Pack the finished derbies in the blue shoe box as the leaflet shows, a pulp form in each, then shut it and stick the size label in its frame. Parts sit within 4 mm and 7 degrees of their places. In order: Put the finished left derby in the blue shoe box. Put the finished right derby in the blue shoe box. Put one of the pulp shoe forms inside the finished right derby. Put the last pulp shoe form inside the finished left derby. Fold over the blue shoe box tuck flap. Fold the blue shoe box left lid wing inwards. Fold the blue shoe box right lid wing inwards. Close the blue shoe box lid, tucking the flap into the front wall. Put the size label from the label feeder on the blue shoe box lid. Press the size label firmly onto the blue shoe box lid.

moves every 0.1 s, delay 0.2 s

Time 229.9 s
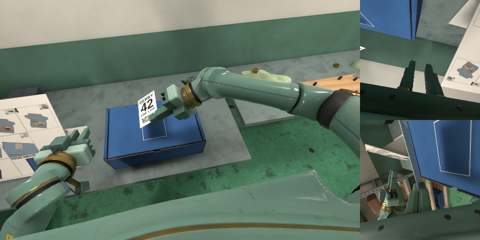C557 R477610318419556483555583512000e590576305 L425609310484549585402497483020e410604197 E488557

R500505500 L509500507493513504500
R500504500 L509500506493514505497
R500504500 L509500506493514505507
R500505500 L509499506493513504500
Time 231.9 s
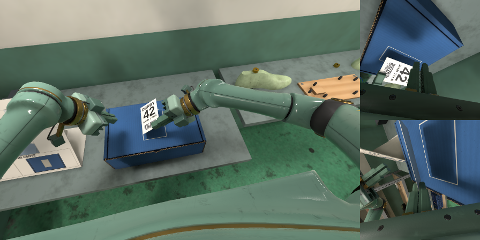C557 R477620319420557483556582512000e588580302 L445612324527587541439483577005e386588246 E488557

R500504500 L514507505493513504500
R500505500 L514508505493513505500
R500505500 L514508505493513505500
R500505500 L514507505494513505500
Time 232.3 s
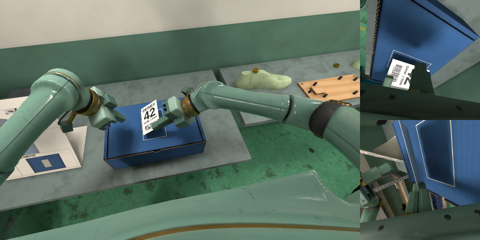C557 R478623319420557483556582512000e588581302 L451616327527593526456488589000e391587257 E488557

R500504500 L512506505494512504500
R500503500 L511505504495510503500
R500502500 L508504503496508503500
R500502500 L505503502498506502500
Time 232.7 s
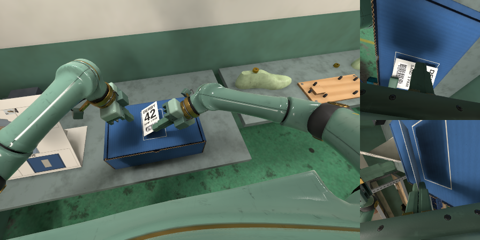C557 R478625319420557483556582512000e587582301 L457619329525596512474495597000e398584267 E488557

L502501501499503501500
L501500500
hold
hold
